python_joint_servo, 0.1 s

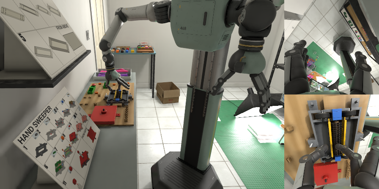R joints 68 89 -109 108 -54 -6 -30, 284 -482 887, -8 10 -99, -71 69 13, 19, tips 0 -19 145, 23 103 129, 0 17 147, -23 101 131. L joints -30 133 20 119 -57 23 -125, 455 359 1159, 0 0 -100, 0 -100 0, 126, tips 0 76 145, 23 -74 147, 0 -74 147, -23 -74 147. Torso joints 882. Base. Camera 1032 502 1400, -66 -63 -41, -69 72 0
right.servo_j([1.186, 1.550, -1.894, 1.889, -0.942, -0.099, -0.529])
right.gripper.move(0.019)
right.move_thumb(0.000, -0.019, 0.145)
right.move_index(0.023, 0.103, 0.129)
right.move_middle(0.000, 0.017, 0.147)
right.move_ring(-0.023, 0.101, 0.131)
left.servo_j([-0.530, 2.321, 0.356, 2.072, -0.988, 0.405, -2.182])
left.gripper.move(0.126)
left.move_thumb(0.000, 0.076, 0.145)
left.move_index(0.023, -0.074, 0.147)
left.move_middle(0.000, -0.074, 0.147)
left.move_ring(-0.023, -0.074, 0.147)
torso.move(0.882)
base.move(0.000, 0.000, 0.000)

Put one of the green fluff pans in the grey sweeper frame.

right.servo_j([1.185, 1.555, -1.892, 1.874, -0.939, -0.085, -0.512])
right.gripper.move(0.022)
right.move_thumb(0.000, -0.022, 0.145)
right.move_index(0.023, 0.102, 0.129)
right.move_middle(0.000, 0.020, 0.147)
right.move_ring(-0.023, 0.103, 0.129)
